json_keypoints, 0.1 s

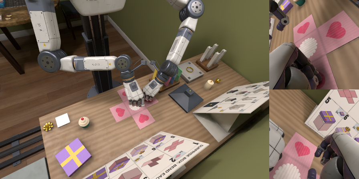R 506 -16 84, 4 1 -100, 100 1 4, 15, tips 17 26 106, 17 68 108, 6 43 74, -10 40 66, -21 39 60. L 468 88 11, 0 0 -100, -12 99 0, 0, tips 21 -44 81, 19 -37 120, 6 -44 74, -10 -40 66, -22 -39 60. Camera 796 -249 687, -48 36 -80, 50 86 8
{"right": {"points": [501.7, -16.6, 203.6, 489.0, -15.8, 83.0, 523.6, -15.3, 84.3], "thumb": [16.8, 25.9, 106.3], "index": [17.3, 67.7, 107.5], "middle": [6.1, 43.3, 74.3], "ring": [-9.7, 39.9, 66.2], "little": [-21.2, 39.1, 59.7]}, "left": {"points": [467.6, 88.3, 131.2, 466.5, 97.7, 11.1, 468.8, 77.8, 11.2], "thumb": [21.1, -44.1, 80.5], "index": [19.2, -37.3, 119.6], "middle": [5.9, -43.6, 74.3], "ring": [-9.9, -40.3, 66.2], "little": [-22.5, -38.9, 59.8]}}

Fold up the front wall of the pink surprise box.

{"right": {"points": [457.1, -22.5, 203.9, 453.8, -21.8, 82.8, 488.0, -21.0, 86.7], "thumb": [17.0, 25.8, 107.0], "middle": [6.0, 43.9, 74.3], "ring": [-9.8, 40.0, 66.0], "little": [-21.4, 39.1, 59.7]}, "left": {"points": [461.9, 89.5, 128.2, 460.9, 98.9, 8.2, 463.2, 79.1, 8.2], "thumb": [21.7, -45.0, 81.0], "index": [18.2, -41.8, 121.6], "middle": [6.1, -43.7, 75.0], "ring": [-9.9, -40.1, 66.3], "little": [-22.1, -38.4, 60.3]}}
